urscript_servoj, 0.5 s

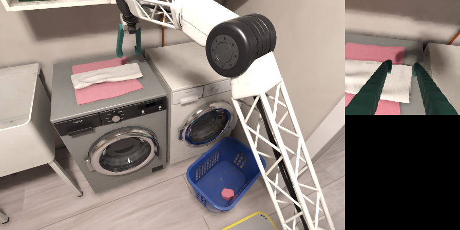R joints -17 37 59 -15 49 24, 1244 281 986, 61 -1 -79, -2 -100 0, 80. Torso joints 160. Camera 151 467 1518, 65 -29 -70, -39 -92 3
servoj([-0.2973, 0.6449, 1.0284, -0.2552, 0.8562, 0.4206])
rq_move(148)
set_torso([0.160])

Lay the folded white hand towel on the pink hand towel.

servoj([-0.3655, 0.5945, 1.0662, -0.3036, 0.8789, 0.5046])
rq_move(108)
